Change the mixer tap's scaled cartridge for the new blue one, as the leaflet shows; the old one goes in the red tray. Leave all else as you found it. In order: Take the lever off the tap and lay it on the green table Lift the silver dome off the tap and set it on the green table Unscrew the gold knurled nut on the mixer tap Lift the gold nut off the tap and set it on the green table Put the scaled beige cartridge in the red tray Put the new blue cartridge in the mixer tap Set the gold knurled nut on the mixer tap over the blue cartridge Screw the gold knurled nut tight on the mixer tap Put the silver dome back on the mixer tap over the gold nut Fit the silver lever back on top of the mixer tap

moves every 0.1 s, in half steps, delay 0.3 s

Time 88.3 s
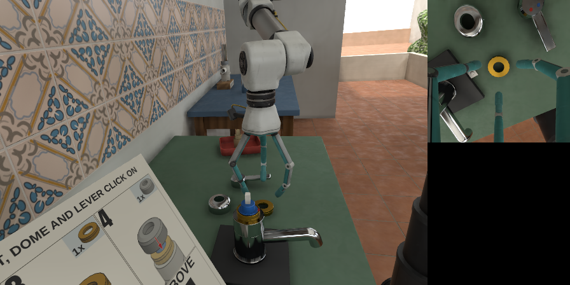C523 R520591389500600499596500529070t500459699i536521699m464521699e531478470

R502532497
R501516498
hold
hold
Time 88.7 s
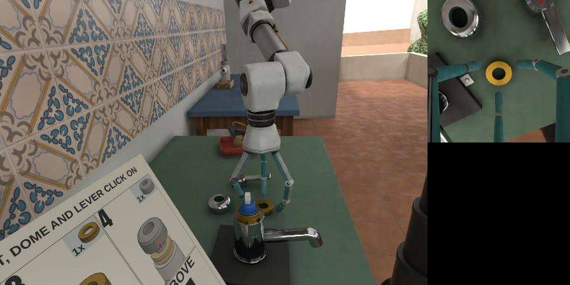C523 R521602389500600500596500529070t500459699i536521699m464521699e531483468

hold
Rt500503500i498499500m502499500
R503498499t500508500i493496500m507496500
Rt500512500i490495500m510494500
Rt500512500i490495500m510494500
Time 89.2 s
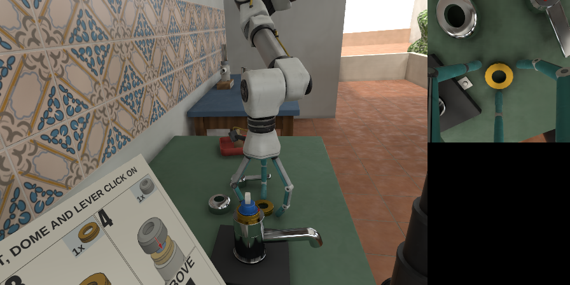C523 R521603389500600500596500529069t500459699i536520699m465521699e531484468

Rt500502500i497499500m502499500
Rt500505498i493496498m508495498
Rt500512496i485491495m516491495
Rt500515496i482489495m520488494
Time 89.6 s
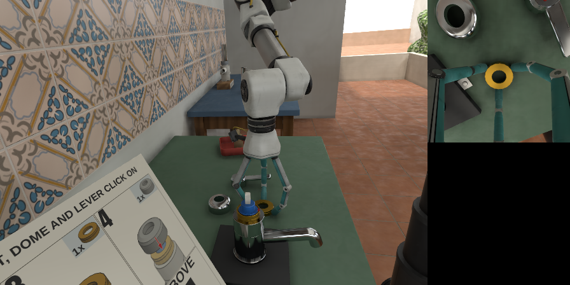C523 R521603389500600500596500529049t500470699i527516699m473516699e531484468

hold
hold
Ri482490495
R501494498
R501490498
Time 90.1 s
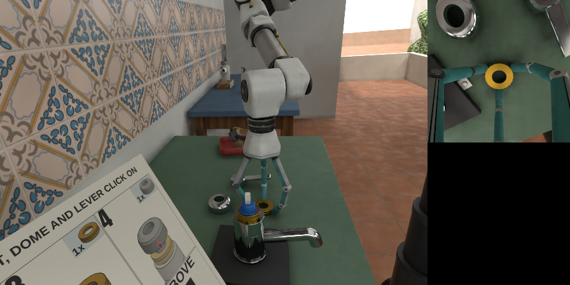C523 R521603389500600500596500529045t500472698i526515699m475515699e531484468

R502482497
R504474498e498480503
R503464499
R500458500
R503468499
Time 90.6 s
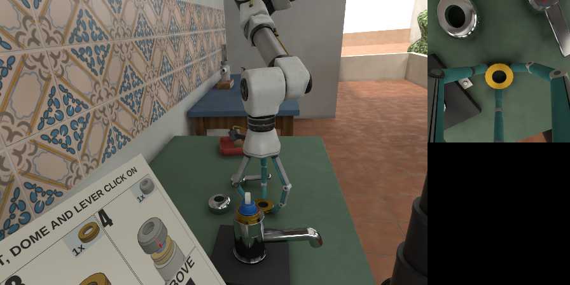C523 R521602389500600499596500529045t500472698i526515699m475515699e531483468

hold
hold
hold
hold
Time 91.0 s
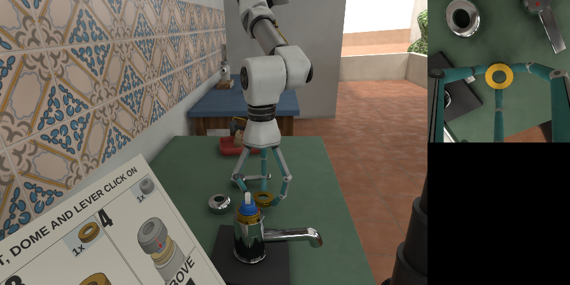C523 R521596389500600499596500529045t500472698i526515699m475515699e530479469

R502472497500494500500
R501444496500486500500
R499412490500472500500
R496396483503460499500
R493386474503450499500
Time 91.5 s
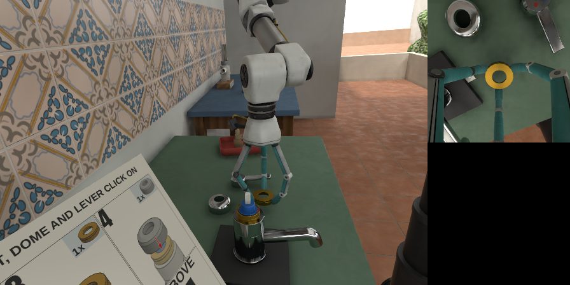C523 R521594389500600499595500531045t500472698i526515699m475515699e530477470

R488386459501446498500
R482396443500446500500
R479408426500444500500e478436443
R472430410500444500500
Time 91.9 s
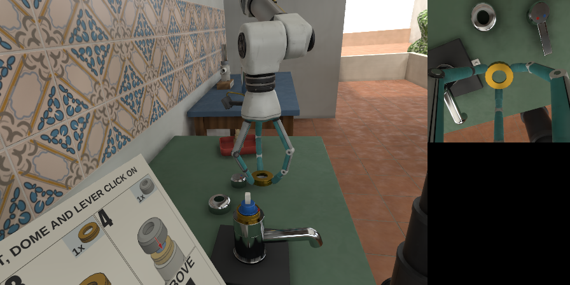C523 R519576386500600500585500553045t500472698i526515699m475515699e529465469

R467450397500444500500t500513497m518488494
R465480392501446498500
R464498393500448500500
R471516409500456500500
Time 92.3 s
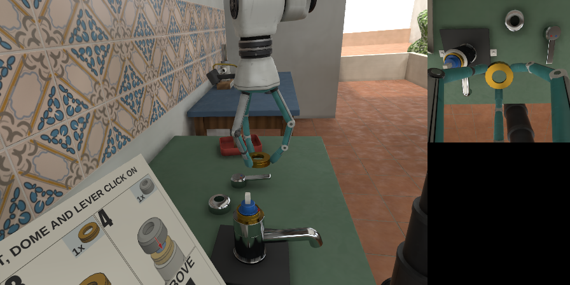C523 R515562373500600500562500578045t500472698i526515699m475515699e524456456

R480520432499466502500
R489516462499480502500
hold
R500500496
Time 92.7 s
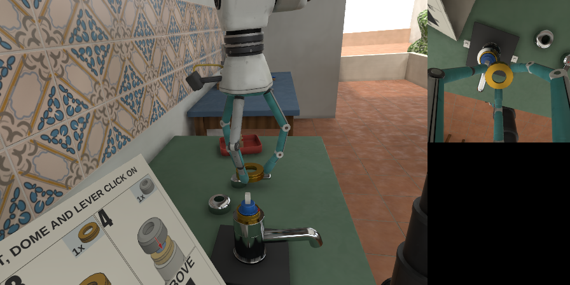C523 R509562356501600501537499593045t500472698i525515699m474514699e521458440

hold
hold
R504504498
R504514498
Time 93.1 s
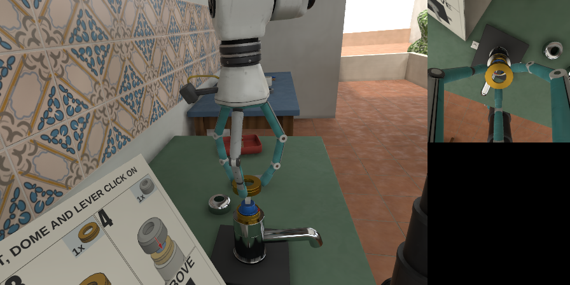C523 R508563353501600500531500595045t500472698i525515699m474514699e520459438

R504524498e499510494
R503532499i483488494
R503534499
R504534498
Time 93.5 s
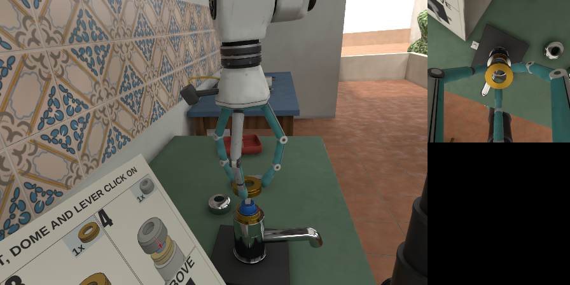C523 R508565353500600500531500595045t500472698i525515699m474514699e520460438

R503528499
R504520498
R501514498
R502510497
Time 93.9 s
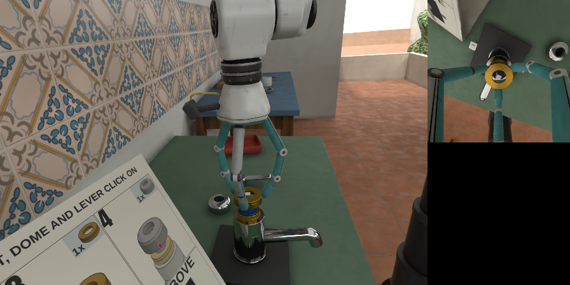C523 R508571353501600500531500595045t500471698i526514699m475514699e520464437

R502508497
R504506498
R503504499
hold
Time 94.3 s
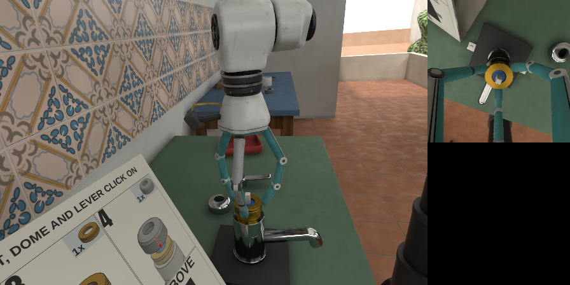C523 R508574353500600500531500595045t500471698i526514698m475514699e520465436

hold
R501500498500546500500i482490495m519490494
R501500498500592500500e500510500
R501500498500626500500
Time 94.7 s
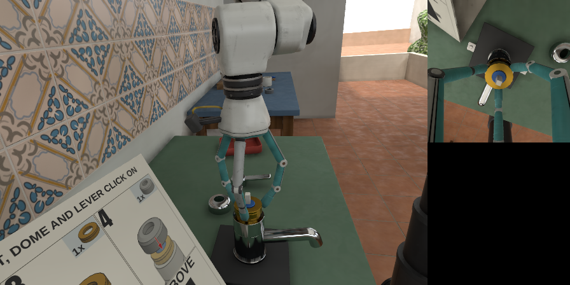C523 R508575353500600500531500595045t500471698i526514698m475514699e520466436

R503500499500636500500m518488494
R503500499500638500500e502518508
R503500499500638500500
R503500499500638500500
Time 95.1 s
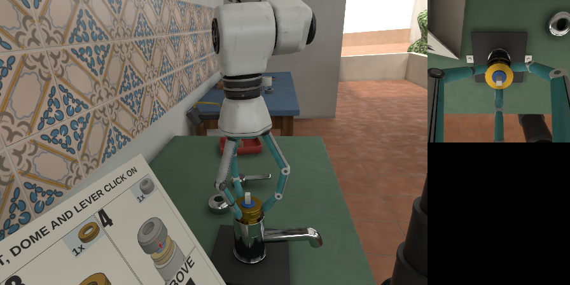C523 R508575353500600500581500558045t500472698i526514699m475515699e520467437

R504500498500638500500e501516506
R504500498500638500500
R504500498501638498500
R504500498501638498500i481492495m517488495
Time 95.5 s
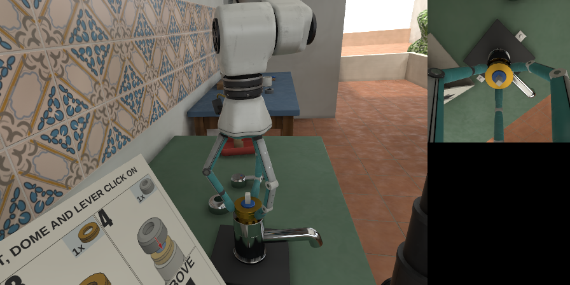C523 R508575353500600499598500479045t500471698i526514699m475514699e521470438

R504500498500638500500e504524505
R504500498500638500500
R504500498500638500500e505520508
R502500497500638500500
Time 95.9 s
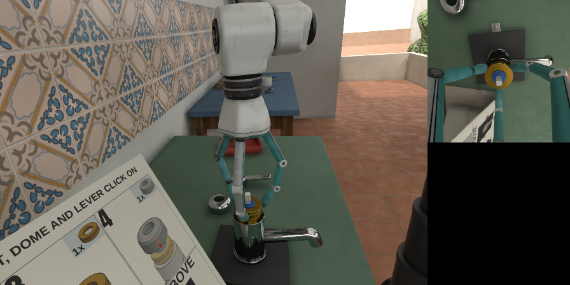C523 R508575353500600500551500414045t500471698i526514699m475514699e521474439

R502500497500638500500
R502500497500638500500e505524508
R502500497500638500500i482491495m519490494
R502500497500638500500
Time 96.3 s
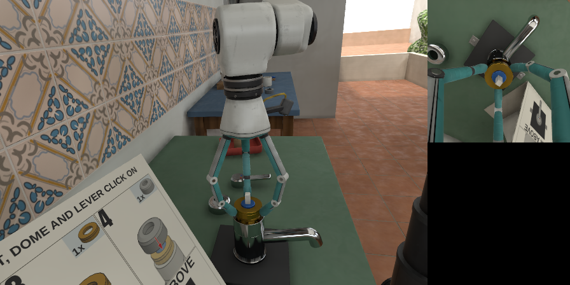C523 R508575353500600500470500405045t500471698i525514699m474513699e522478440

R502500497500638500500e506524506
R502500497500638500500
R501500498500638500500
R501500498500638500500e508530505
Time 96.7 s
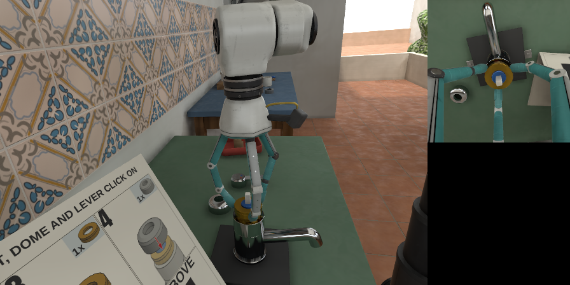C523 R508575353500600500409500458045t500471698i525515699m474514699e523482441

R501500498500638500500
R501500498502638501500e508526505
R501500498502632501500
R501500498502594501500t500513497i482490494
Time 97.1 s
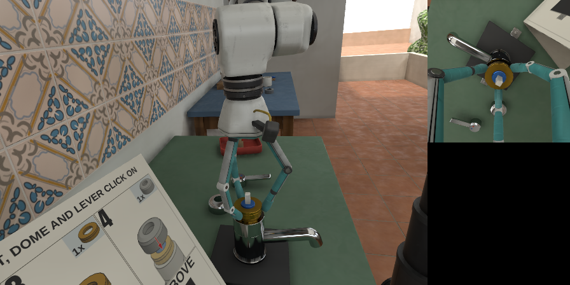C523 R508575353500600500408500538045t500471698i525515699m474514699e524487442

hold
hold
hold
hold
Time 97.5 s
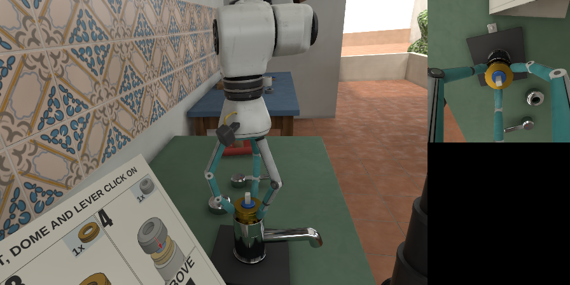C523 R508576353500600500446500584045t500471698i526514698m475514699e525491442

R501500498500498500500t500510498i487493496m514492496
R501500498500492500500t500503499i495497499m505497499
R501500498500474500500t500499500i501500500m499500500
R501500498499450502500t500499500i501500500m499501500
R503500499500418500500t500498500i502500500m499501500e493476503
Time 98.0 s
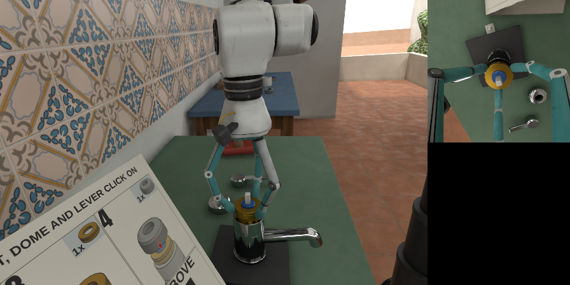C523 R508576353500600500446500584046t500471698i526515698m474514699e525491442

R503498499500392500500t500498500i502501500m499502500
R501496498500376500500t500496500i503502500m498502500
R504498498500370500500m497502500
R501496498500370500500t500497500e493472500
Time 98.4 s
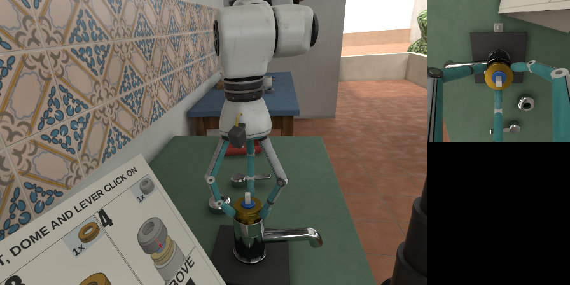C523 R508576353500600500416500554051t500468699i528516698m472516699e524488442

R503498499500370500500t500498501i502501501m498501501
R501498498500370500500
R504498498500370500500e494470498
R501496498500368500500
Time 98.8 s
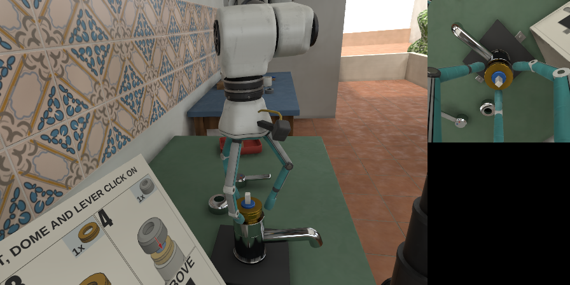C523 R508576353500600500402500479059t500464699i531518699m469518699e523483441

R501496498500368500500
R504498498500370500500
R504498498500370500500e496478495
R503498499500370500500
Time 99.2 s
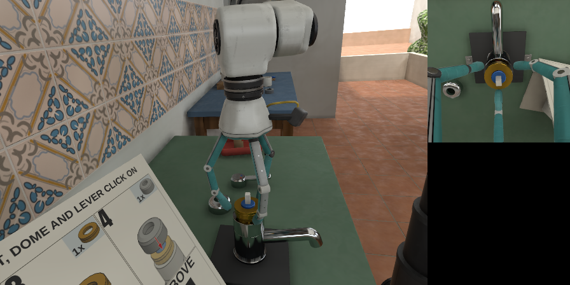C523 R508576353500600500446500416060t500464699i532518699m468518700e522479440

R501496498500370500500
R503498499500370500500
R502498497500368500500e497480493
R502498497500368500500
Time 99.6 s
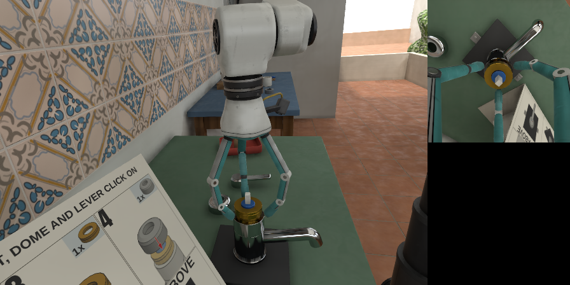C523 R508576353500600499521499402060t500464699i532518699m468518700e521475440

R501498498502370501500
R503498499502370501500e497482493
R503498499499370502500
R503498499500370500500e498480496
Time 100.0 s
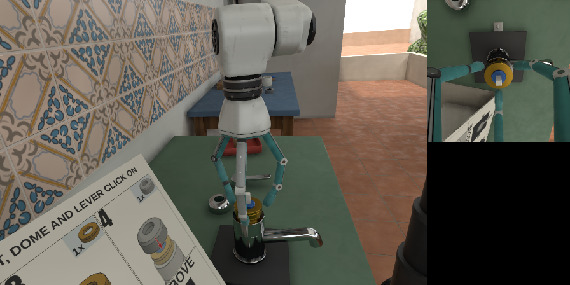C523 R508576353501600500585499447060t500464699i532518699m468518700e521472438

R503498499500370500500
R501496498500368500500
R502496497500368500500e498484492
R502498497500370500500
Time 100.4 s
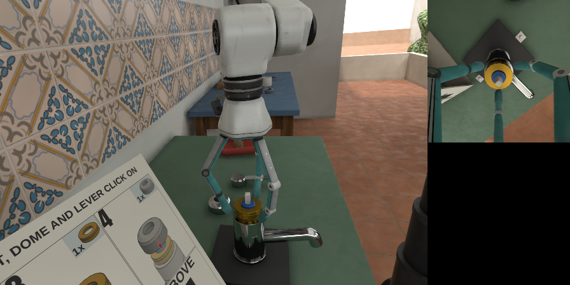C523 R508576353500600500598500522060t500464699i532518699m468518700e521469437

R503498499500378500500
R503498499500414500500
R501498498500454500500
R501498498
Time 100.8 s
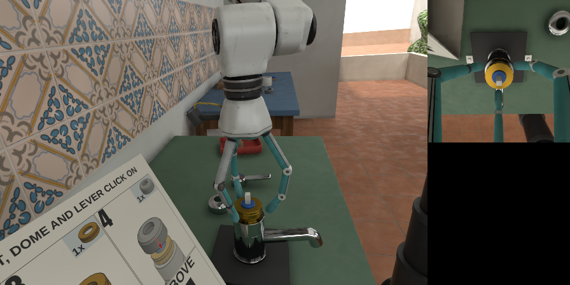C523 R508576353500600500554499584060t500464699i532518699m468518700e520466436

hold
hold
Rt500503500i498499500m503499500
Rt500508500i493496500m508496500
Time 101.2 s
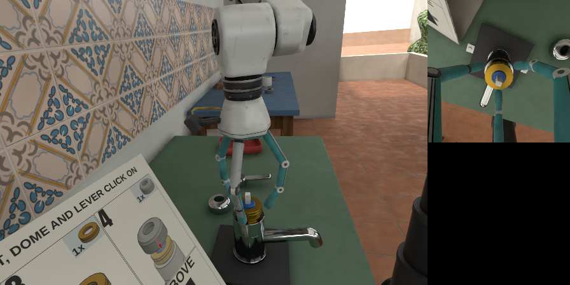C523 R508576353500600500536499593060t500464699i532518699m468518700e520466436

Rt500502500i498499500m503499500
Rt500507499i491495498m509495498
Rt500512497i484491496m516491495
Rt500516495i480488494m521488493
R504498498500508500500t500515496
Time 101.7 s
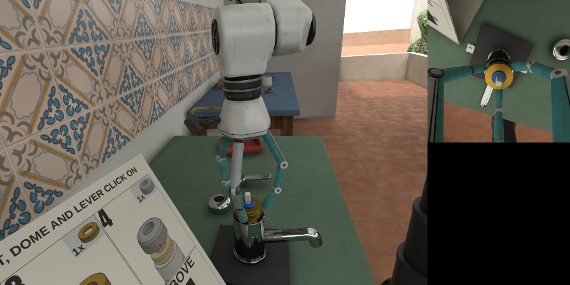C523 R508576353500600500536500593049t500469699i527515699m473516700e520466436

R504496498500546500500e500500500
R503496499499590502500t500514497i481489494
R503496499499620502500
R503498499500632500500i480491494m518487494e501514506
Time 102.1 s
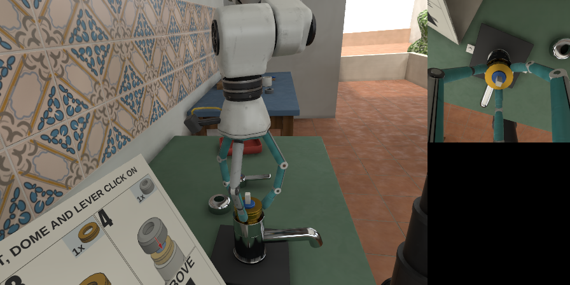C523 R508576353501600500543499590046t500471698i526514699m475515699e520466436

R503498499500636500500
R501498498500638500500
R504496498500638500500e502518508
R504496498500638500500
